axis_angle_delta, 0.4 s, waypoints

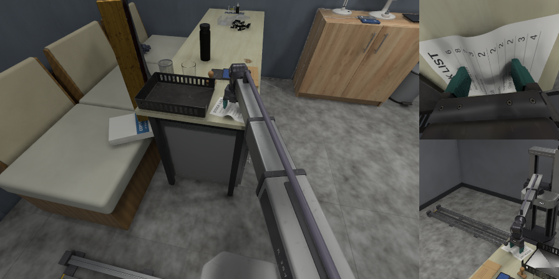R 792 229 763, 0 0 -100, -17 -99 0, 78. Camera 32 187 1355, 66 14 -74, 21 -98 0

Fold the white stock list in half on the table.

position: 0.1 0.0 0.0; gripper: 5.8
